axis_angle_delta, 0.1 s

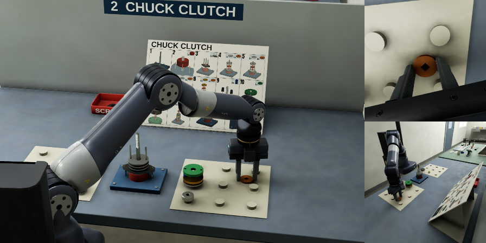R 436 -484 14, 0 0 -100, 9 -100 0, 38. Base. Camera -1091 -385 1012, 88 5 -47, 6 -100 0

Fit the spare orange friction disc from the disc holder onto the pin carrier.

position: 0.0 0.0 0.5; gripper: 2.6
base: 0.0 0.0 0.0
